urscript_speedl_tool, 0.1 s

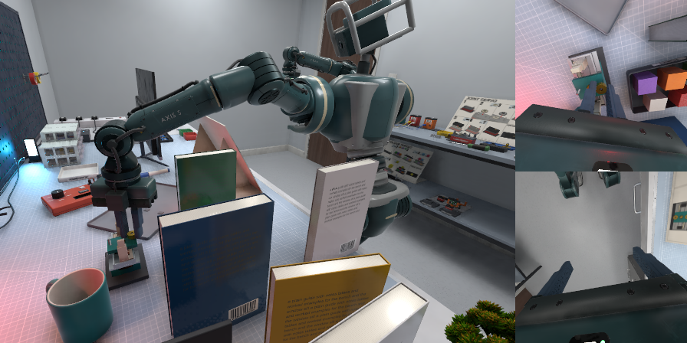R 146 143 1247, 0 100 0, -87 0 -50, 110. L -258 342 463, -1 100 0, 100 1 3, 18. Base. Camera 432, 2 38 93, 100 -5 0

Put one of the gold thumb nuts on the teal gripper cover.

speedl(in_tool([0.000, 0.000, 0.000, 0.00, 0.00, 0.00]), a=5) # right
rq_move(0) # right
speedl(in_tool([0.000, 0.000, 0.000, -0.03, 0.01, 1.97]), a=5) # left
rq_move(255) # left
set_base([0.000, 0.000, 0.00])
